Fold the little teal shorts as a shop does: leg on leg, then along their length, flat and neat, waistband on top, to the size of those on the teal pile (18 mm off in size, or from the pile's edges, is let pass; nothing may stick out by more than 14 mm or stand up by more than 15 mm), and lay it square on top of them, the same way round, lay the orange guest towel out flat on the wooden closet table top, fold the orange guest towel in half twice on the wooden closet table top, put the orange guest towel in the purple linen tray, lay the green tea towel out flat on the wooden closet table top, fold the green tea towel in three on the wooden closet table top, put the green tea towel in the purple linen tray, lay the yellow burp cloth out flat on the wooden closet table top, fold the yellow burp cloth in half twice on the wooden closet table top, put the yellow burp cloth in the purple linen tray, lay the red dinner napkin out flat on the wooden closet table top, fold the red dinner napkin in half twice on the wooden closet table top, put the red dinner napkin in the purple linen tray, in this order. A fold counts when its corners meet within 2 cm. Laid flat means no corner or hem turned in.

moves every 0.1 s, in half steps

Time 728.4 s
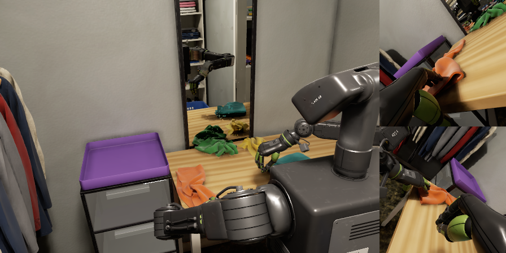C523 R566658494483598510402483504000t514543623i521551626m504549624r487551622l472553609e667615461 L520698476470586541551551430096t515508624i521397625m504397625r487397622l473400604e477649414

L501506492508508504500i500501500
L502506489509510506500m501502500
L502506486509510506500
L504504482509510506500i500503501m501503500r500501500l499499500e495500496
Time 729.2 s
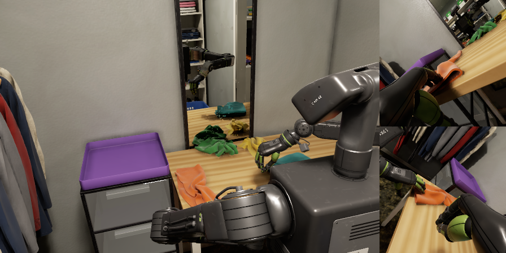C523 R566658494483598510402483504000t514543623i521551626m504549624r487551622l472553609e667615461 L521700472470577556536564432094t515507624i521398625m504398625r488398622l472399604e475651411

L501504484511512505500t500499500r500501500l500501500
L501506484511510505500m500503500
L502506486511510505500m500503501l501501501
L502504486510510503500t500499500r500504500l500503502e494510485
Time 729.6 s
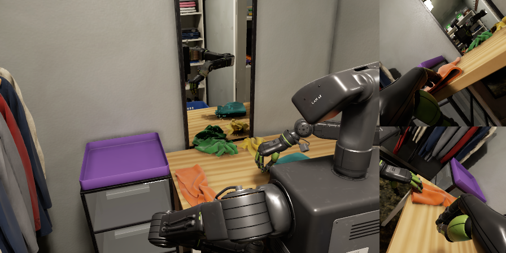C523 R566658494483598510402483504000t514543623i521551626m504549624r487551622l472553609e667615461 L521701469472571565528571435092t515506624i521399625m504399625r488399622l472400604e474651409

L502504486510510503500t500499500i500503500r500501500l500502501e493512480
L502504486509510506500i500502500m500501500r500503500e495512479
L503504488509510506500i500502500m500502500r500499500l500498499e496510481
L503502488510510503500m499500500r500501500l500499500e494508482
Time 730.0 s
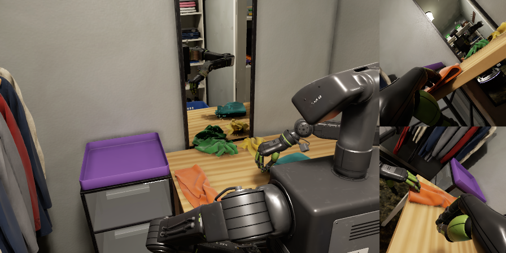C523 R566658494483598510402483504000t514543623i521551626m504549624r487551622l472553609e667615461 L522701467474565572521576439091t515505624i521399625m504399625r488401621l472402605e473654405

L503502488510510503500t500495501i500504501m500501500r500504500l500503502
L503502488510510503500t500499500i500502500r500502500l500502501
L503502490508508501500t500495501i500504501m500502500r500504500l500503501
L503502490508508501500t500501499i500503500m500504500r500500501l500499499e497508485
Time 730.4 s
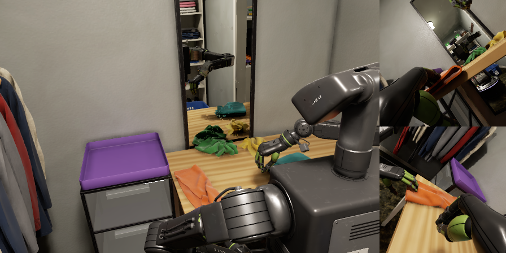C523 R566658494483598510402483504000t514543623i521551626m504549624r487551622l472553609e667615461 L523702465479559578516580443087t515503625i521401625m504400625r488403621l472404606e472654403

L501500492510508503500t500496501i500504501m500502500r500503500l500501501
L501500492510508503500t500501499i500502500m500503500r500499500l500498500
L502500493508506501500i500502500m500503500r500500499
L501500494506504501500i500502500r500499500
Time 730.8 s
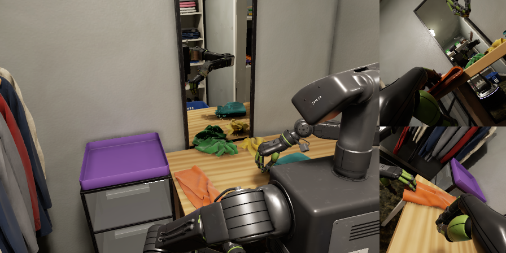C523 R566658494483598510402483504000t514543623i521551626m504549624r487551622l472553609e667615461 L523702464482554582511584447084t515501624i521402625m504402625r488403621l472403606e472655401

L500498497m500503500
L500498497500502500500
Li500502500
hold
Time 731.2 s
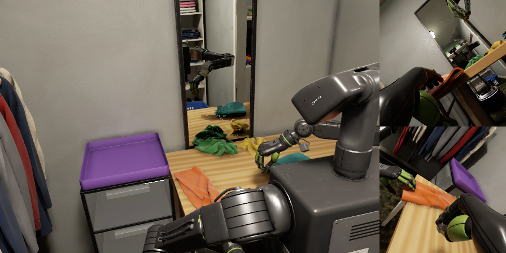C523 R566658494483598510402483504000t514543623i521551626m504549624r487551622l472553609e667615461 L523702464483553583510585448084t515502624i521403625m504403625r488403621l473404607e472655400

L500498500i500502501
Lm501502501
hold
hold
Lm500502500
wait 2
Li500501500
hold
Lt500497501i500502500m500503500r500503500l500501500
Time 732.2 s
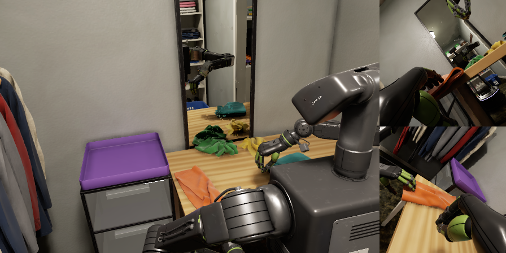C523 R566658494483598510402483504000t514543623i521551626m504549624r487551622l472553609e667615461 L523702464483553583510585448083t515502624i521404626m504404626r488403622l473404607e472655400

L500498500t500494501i500501500m500501500r500506500l500503501
L500494503t500498500r500501500
L499490506t500496500i500504500m500505500r500505500l499503501
L500486507t500495500i500507500m500507500r500508500l499503500
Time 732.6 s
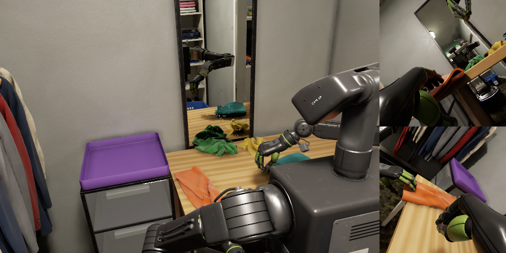C523 R566658494483598510402483504000t514543623i521551626m504549624r487551622l472553609e667615461 L523701465483553583510585448076t515498625i521407626m504407625r488408621l473412610e471655401

L500484507t500489500i500511500m500512500r500512500l499503500
L499482506t500489500i500511500m500512500r500507500l499503499
L498482504t500490500i500511500m500512500r500511500l499505499
L499484506t500490500i500511500m500507500r500507500
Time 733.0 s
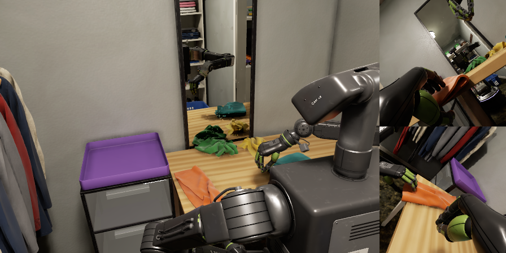C523 R566658494483598510402483504000t514543623i521551626m504549624r487551622l472553609e667615461 L523697466483553583510585448049t515485625i521420626m504421626r488421622l473420610e470653401

L499484506t500491500i500512500m500511500r500512500l500508499
L499484506t500490500i500507500m500508500r500507500l500510500
L499486506t500490500i500506500m500511500r500511500l500511500
L499486506t500494500i500508500m500508500r500507500l500506500
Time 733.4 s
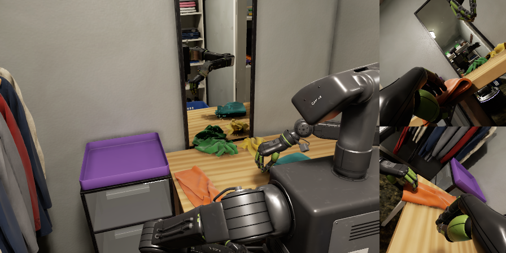C523 R566658494483598510402483504000t514543623i521551626m504549624r487551622l472553609e667615461 L523694468483553583510585448025t515473625i521432626m504434626r488434622l473432609e469651402

L498488504t500495500i500509500l500505500
L498492501t500495500m500506500r500505500l500505500
L500494500t500495500i500507500m500506500r500505500l500505500
L500494500t499494499i500507499m500506499r500505500l500506500
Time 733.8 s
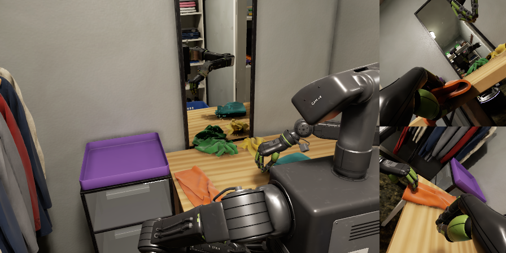C523 R566658494483598510402483504000t514543623i521551626m504549624r487551622l472553609e667615461 L523693469483553583510585448015t516469625i521439626m504439626r488439622l473437609e468651402

Lt499494499m500505499r500505500l500505500
Lt500489497i500507498m500504498r500507500l500508500
L502498499t502478492i499512496m500507497r500506500
Lt504469485i499517493m500509496r500505500
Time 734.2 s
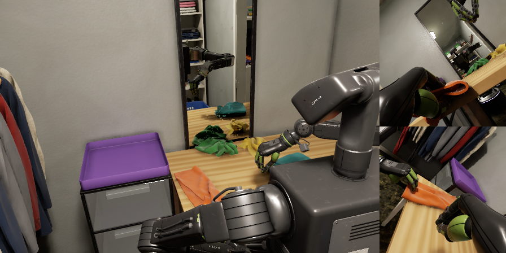C523 R566658494483598510402483504000t514543623i521551626m504549624r487551622l472553609e667615461 L522693469483553583510585448004t516462623i521443625m504443625r487446622l473445610e468651402

Lt503469484i499518492m501509496
L499500498i499519492m501509496l500501500
Lt503471485
Lt503471485m500510496r500502499l500502500
L500500497497500500500t503470485i499520492
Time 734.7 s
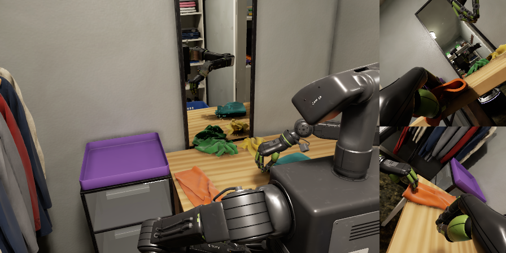C523 R566658494483598510402483504000t514543623i521551626m504549624r487551622l472553609e667615461 L522693469483553583510585448002t516460623i521442625m504444625r487448622l473446610e468651402

L500494497494500499500
L500486500492500499500r500502500e493486508
L501478504492500499500i496521491m501511495r500502500l500501500e491480509
L500470507492500499500t503470484e489478505
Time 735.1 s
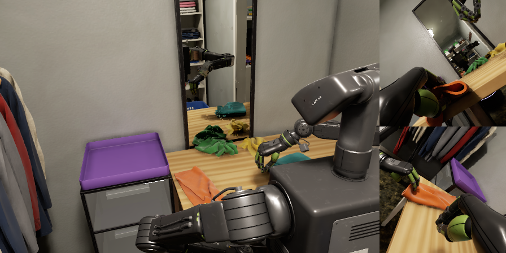C523 R566658494483598510402483504000t514543623i521551626m504549624r487551622l472553609e667615461 L522690469484557581511582444001t517459623i524444626m504444625r487449622l473448610e467648403

L497462510494500499500e485476503
L497458510494500499500r500501500
L499462508494500499500
L499468506494500499500
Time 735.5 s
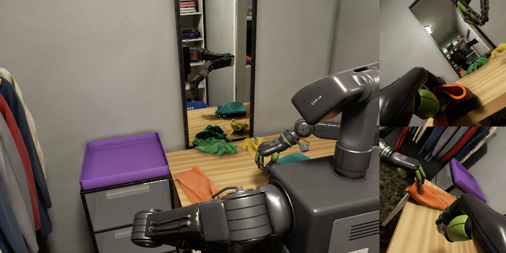C523 R566658494483598510402483504000t514543623i521551626m504549624r487551622l472553609e667615461 L522683471484561578512580441001t517460623i525444626m505444625r487450622l473448610e464643403

L500480503
L502490499
hold
hold
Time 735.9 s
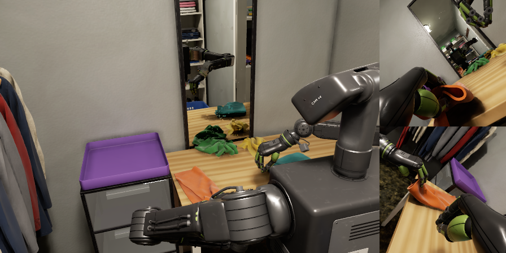C523 R566658494483598510402483504000t514543623i521551626m504549624r487551622l472553609e667615461 L522680472484562577512579439001t517460623i525444626m505444625r487450622l473448610e463642403

L498484501497500500500
L496466505492500499500
L496444508485498496500e484460509
L499428508482498496500e484452512
